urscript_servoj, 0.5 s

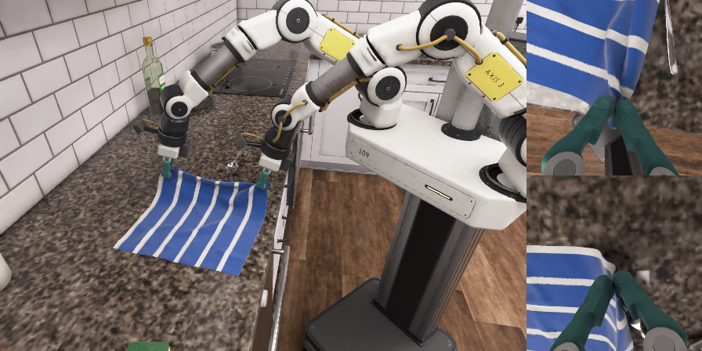R joints 30 51 10 77 -17 39 22, 561 -406 76, 21 -15 -97, -57 -82 1, 2. L joints -46 43 7 90 -12 30 12, 390 -224 79, 20 -21 -96, -73 -68 0, 2. Torso joints 742. Camera 785 332 557, -48 -67 -56, -81 58 0
servoj([0.5155, 0.8828, 0.1683, 1.3434, -0.2910, 0.6846, 0.3863]) # right
rq_move(248) # right
servoj([-0.8034, 0.7531, 0.1182, 1.5773, -0.2020, 0.5209, 0.2156]) # left
rq_move(249) # left
set_torso([0.742])

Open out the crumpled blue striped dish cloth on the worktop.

servoj([0.4211, 1.0254, 0.1488, 1.1638, -0.2984, 0.7224, 0.4479]) # right
rq_move(255) # right
servoj([-0.6376, 0.8249, 0.1546, 1.5421, -0.1909, 0.4849, 0.0595]) # left
rq_move(255) # left
